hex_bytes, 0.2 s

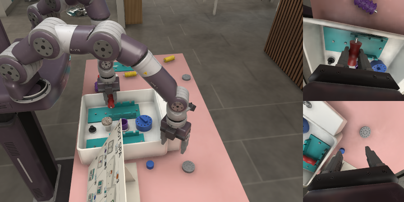R 83 718 578, 0 100 0, 85 0 -52, 70. L -189 755 867, -1 100 1, 99 1 14, 30. Base. Camera 1637, 0 66 75, 100 0 0

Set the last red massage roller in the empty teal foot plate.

7FD91D83080A80F8D34127D480894D800800800BB6800800800
